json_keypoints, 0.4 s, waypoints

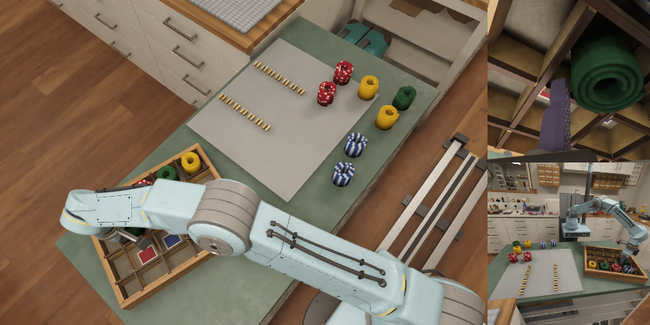R 676 280 70, 0 0 -100, 48 -88 0, 61. Base. Camera 259 210 910, 34 -29 -89, -75 -66 -7
{"arm": {"points": [676.4, 280.8, 190.1, 657.1, 316.1, 69.9, 695.7, 244.6, 70.2]}, "base": [0.0, 0.0, 0.000]}

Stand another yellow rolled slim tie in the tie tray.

{"arm": {"points": [671.7, 268.7, 220.3, 652.5, 303.9, 100.1, 691.2, 232.4, 100.5]}, "base": [0.0, -0.1, 0.000]}
